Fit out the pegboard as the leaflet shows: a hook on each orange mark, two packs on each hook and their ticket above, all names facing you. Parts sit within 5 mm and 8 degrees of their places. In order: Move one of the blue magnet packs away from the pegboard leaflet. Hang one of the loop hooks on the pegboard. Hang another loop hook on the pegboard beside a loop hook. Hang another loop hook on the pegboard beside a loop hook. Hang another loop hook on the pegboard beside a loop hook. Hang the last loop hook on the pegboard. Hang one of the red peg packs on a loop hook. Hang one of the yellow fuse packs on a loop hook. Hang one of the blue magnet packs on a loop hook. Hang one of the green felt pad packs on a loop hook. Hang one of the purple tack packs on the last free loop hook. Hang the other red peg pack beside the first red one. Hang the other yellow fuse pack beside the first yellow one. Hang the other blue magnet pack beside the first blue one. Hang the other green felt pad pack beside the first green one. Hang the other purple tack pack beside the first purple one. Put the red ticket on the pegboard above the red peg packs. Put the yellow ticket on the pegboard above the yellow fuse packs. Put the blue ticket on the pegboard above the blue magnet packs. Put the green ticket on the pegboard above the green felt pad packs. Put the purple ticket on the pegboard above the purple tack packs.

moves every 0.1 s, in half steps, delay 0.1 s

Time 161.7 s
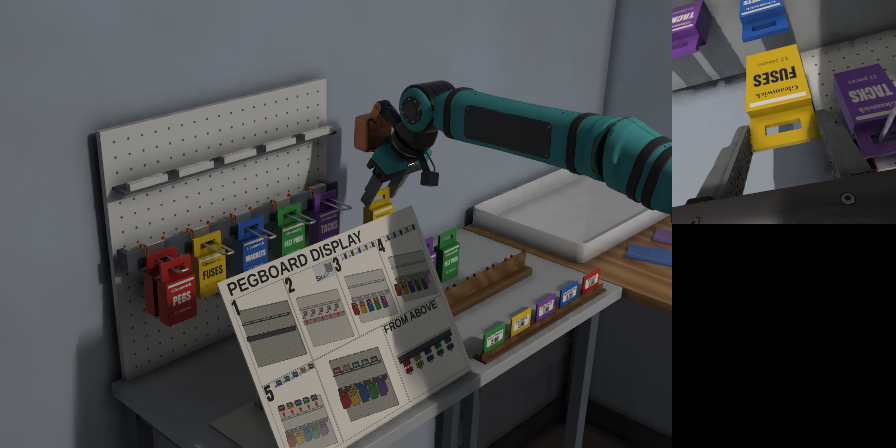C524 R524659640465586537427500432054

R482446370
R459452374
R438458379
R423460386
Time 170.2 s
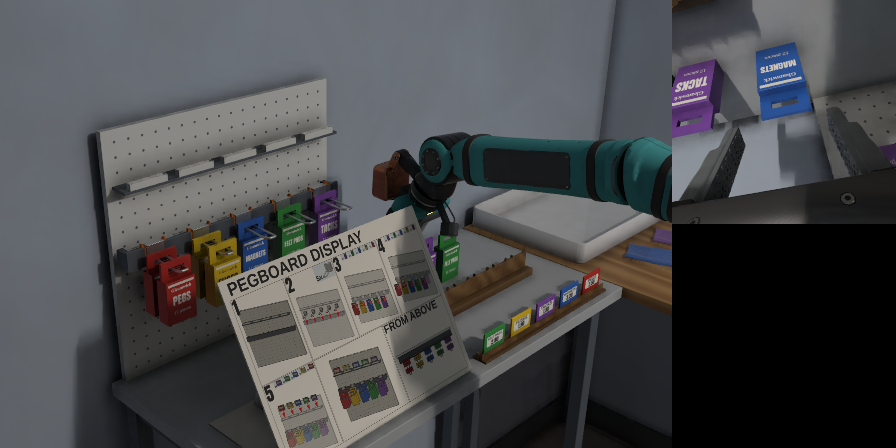C524 R532682635465587536428500431072

hold
hold
R493512504
R486528512
R478546520501502499500
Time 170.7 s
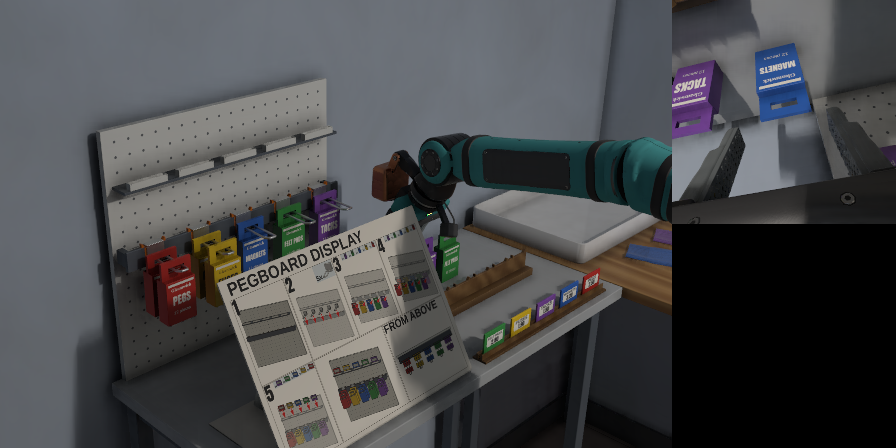C524 R532682635465587536428500431072

R475556526
R478552523
R483540517
R490526510
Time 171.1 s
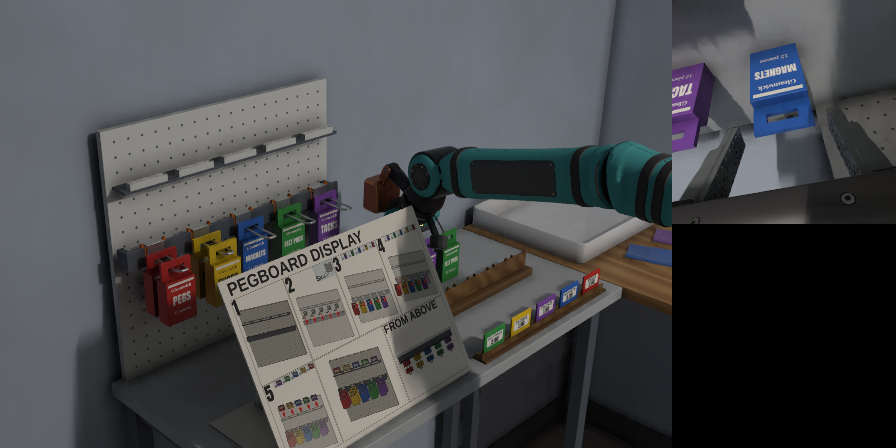C524 R528690639466587537427500431072

hold
hold
hold
hold
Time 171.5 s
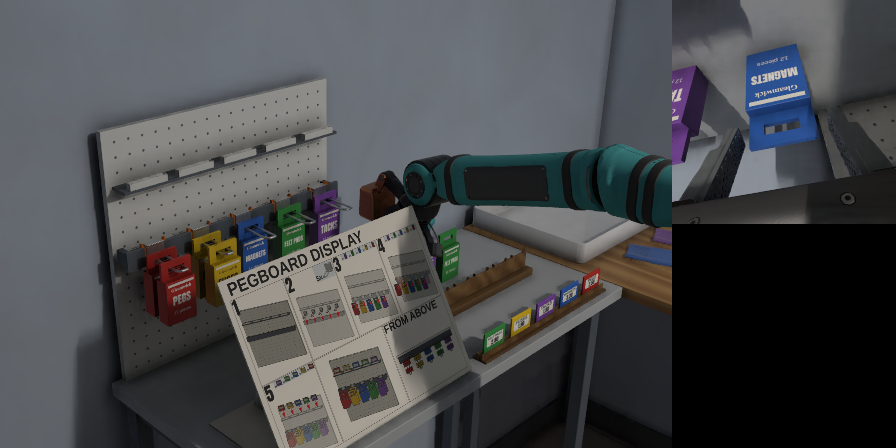C524 R526694640466587537427500431072

R501498499500500500475
hold
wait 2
R501486499
R503466500500500500492
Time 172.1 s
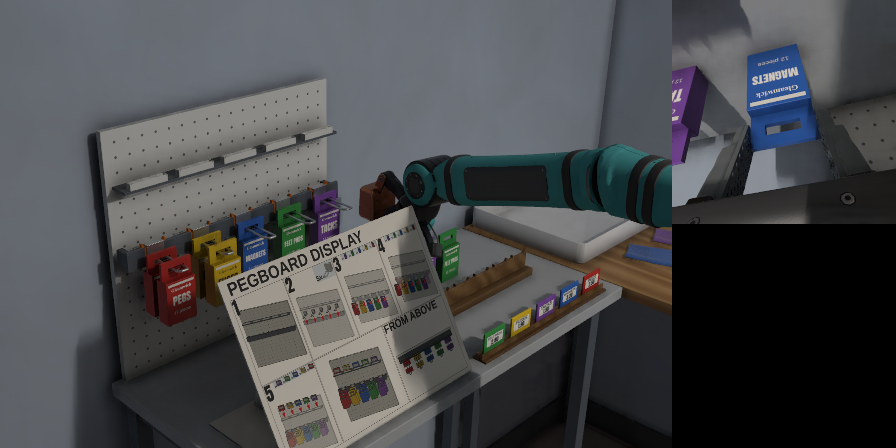C524 R526694640466587537427500431054

R506436500
R514404500
R521382490
R526372472
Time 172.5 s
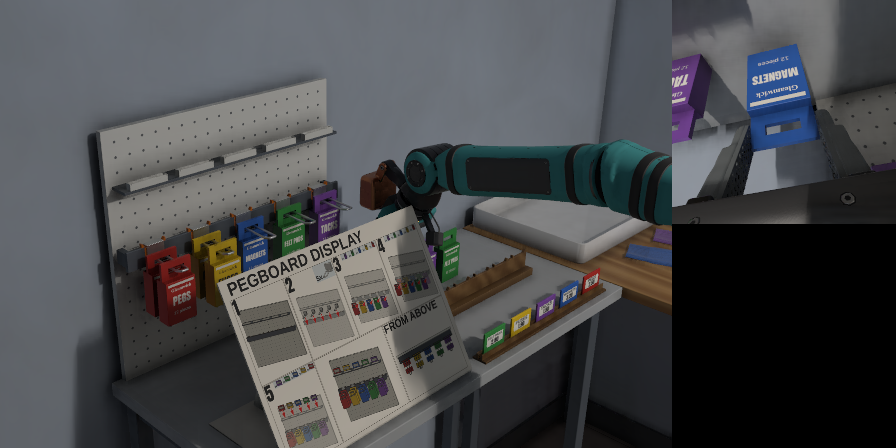C524 R527687640466587537427500431054

R517374450
R498382429
R472396413
R449410405
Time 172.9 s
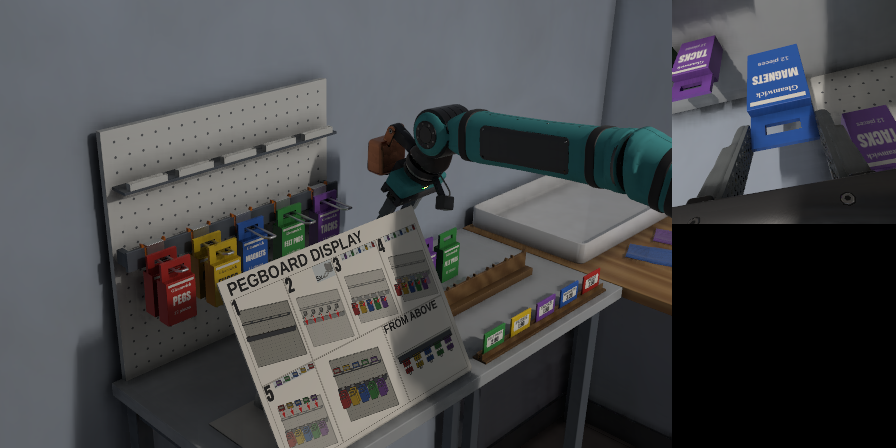C524 R530667635466586537427500431054

R432420400
R422428402
R415432401
R411436402499498501500
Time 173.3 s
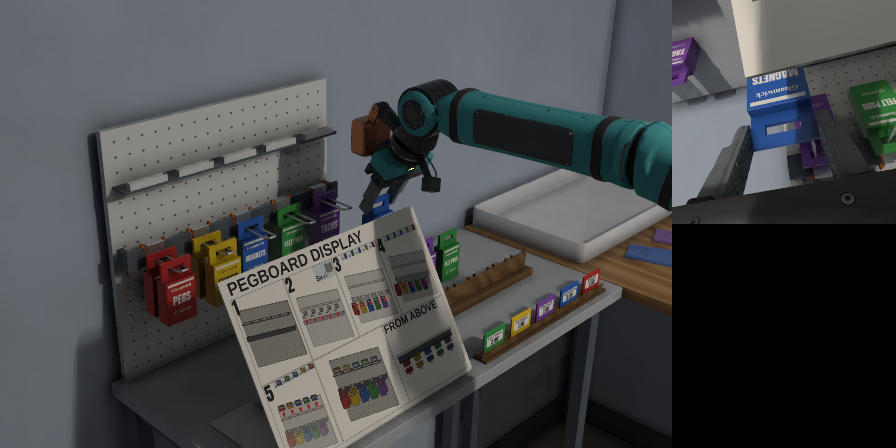C524 R520654620466587537427501432054

R407440404
R405444405
R401452406
R397458408
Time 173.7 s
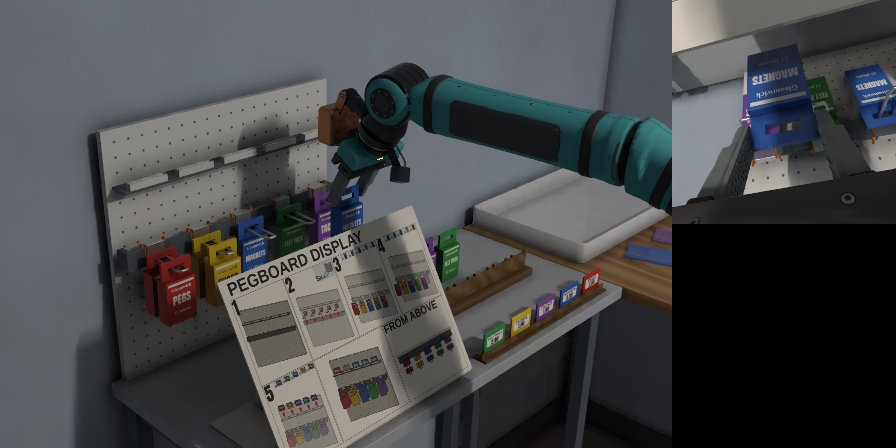C524 R506645605466587537427501431054

R399474417
R405494431
R421512449
R444520466
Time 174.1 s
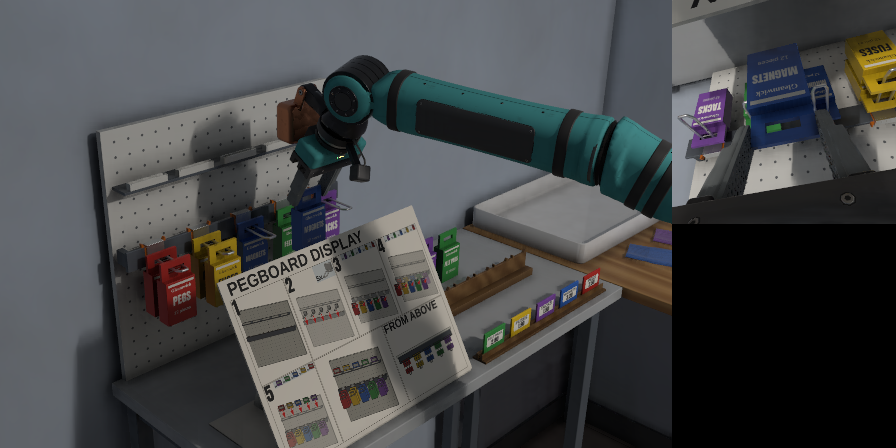C524 R490641592466587536428501431054

R467520480
R486512489
hold
hold
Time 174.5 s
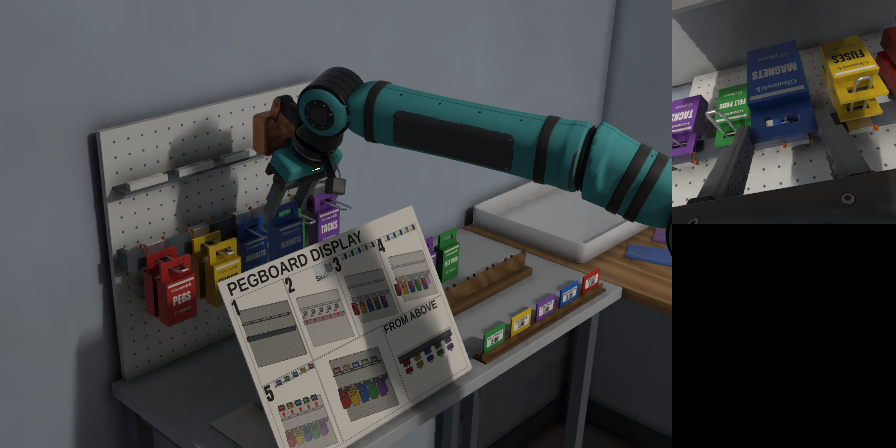C524 R482644587466587536428500431054

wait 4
R504496501
hold
hold
hold
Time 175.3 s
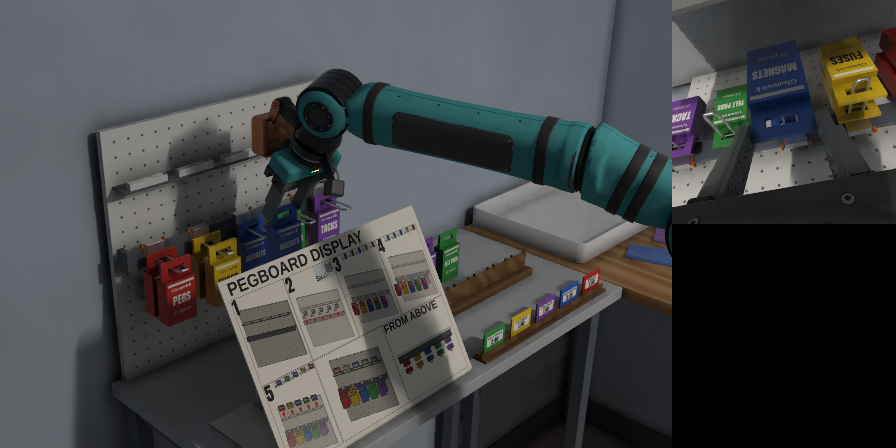C524 R482644587466587536428500431053

hold
R503514500
R500530503
R499548504
R494554506
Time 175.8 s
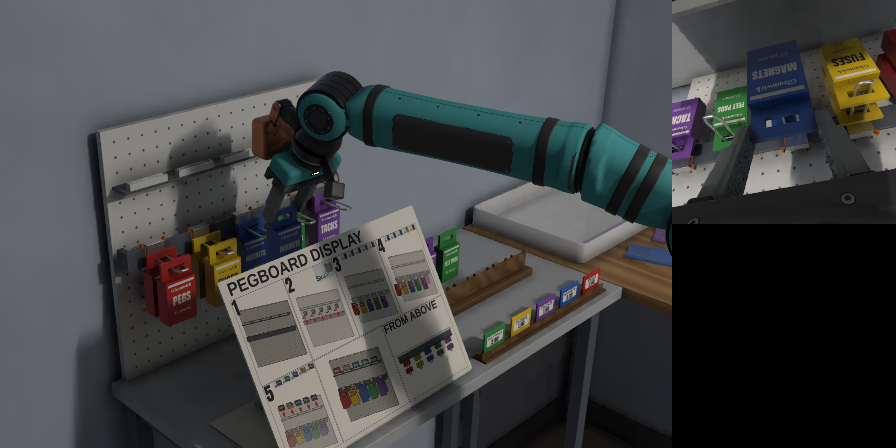C524 R482646587466587536428500431053

R492552509
R486542514501500499500
R483528520
R479516524
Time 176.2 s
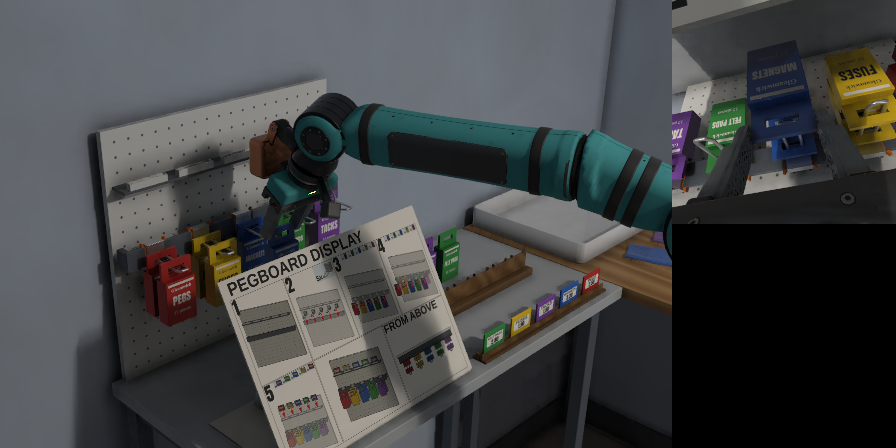C524 R480654589466587536428500431053

R477506527500500500500
R475500529
R475502529
R477504527
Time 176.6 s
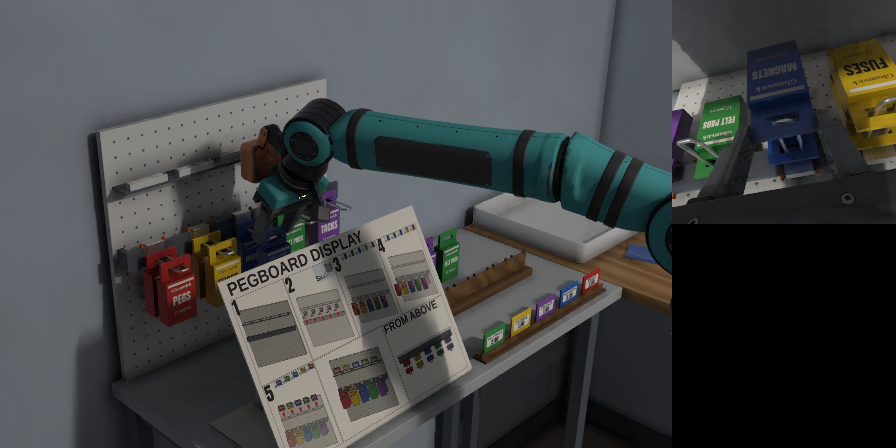C524 R476657593466587536428501431053

R485502519
hold
hold
hold
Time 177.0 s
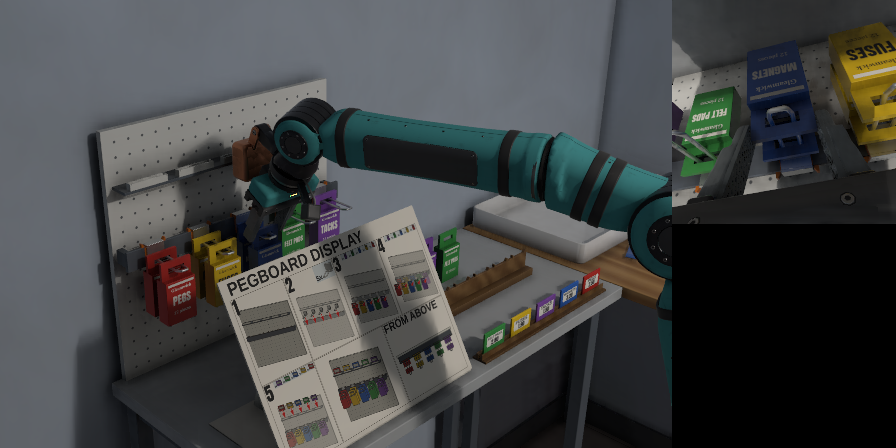C524 R473658596466587536428501431053

hold
R503498500500500500514
R503498500500500500510
hold
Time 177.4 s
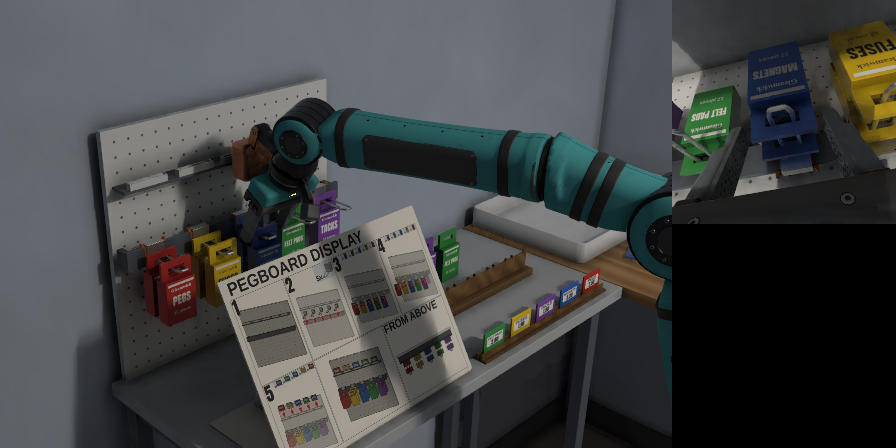C524 R473658597466587536428501431068

hold
R507486496
R514470488
R527450484
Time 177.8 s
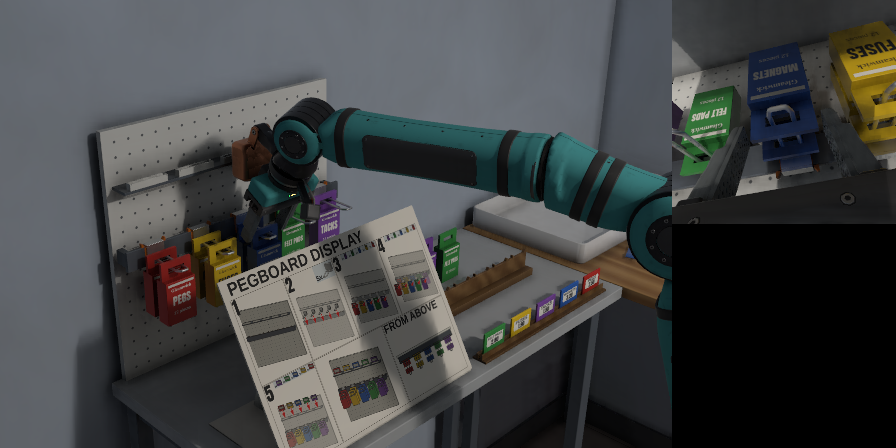C524 R473657596466587536428501431063

R544438484
R566440497
R591456521
R611478546
